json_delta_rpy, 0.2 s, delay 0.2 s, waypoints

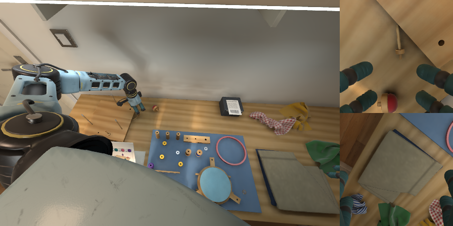R 378 -440 323, 0 0 -100, 50 87 0, 112, tips 19 -66 131, 19 66 131, -19 66 131, -19 -66 131. L 412 426 94, -1 0 -100, 42 91 -1, 45, tips 19 28 113, 19 -33 118, -19 -30 115, -19 31 115. Base. Head 29 57. Camera 114 33 750, 47 26 -84, 48 -88 0

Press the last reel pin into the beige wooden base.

{"right": {"position": {"x": 0.1, "y": -0.2, "z": -0.3}, "rotation": {"roll": 0.1, "pitch": 0.1, "yaw": 0.1}, "index": {"index_x": 0.0, "index_y": -0.1, "index_z": 0.0}, "middle": {"middle_x": 0.0, "middle_y": -0.1, "middle_z": 0.0}, "ring": {"ring_x": 0.0, "ring_y": 0.1, "ring_z": 0.0}}, "left": {"position": {"x": 11.9, "y": 5.2, "z": -30.1}, "rotation": {"roll": 0.3, "pitch": -0.4, "yaw": 6.4}, "grip": 0.28, "thumb": {"thumb_x": 0.0, "thumb_y": -5.7, "thumb_z": -4.3}, "index": {"index_x": 0.0, "index_y": 9.7, "index_z": -8.8}, "middle": {"middle_x": 0.0, "middle_y": 7.2, "middle_z": -6.8}, "ring": {"ring_x": 0.0, "ring_y": -7.8, "ring_z": -6.8}}, "base": {"forward": 0.5, "left": -0.1, "turn_left": 0.0}, "head": {"pan": 0.0, "tilt": -0.1}}
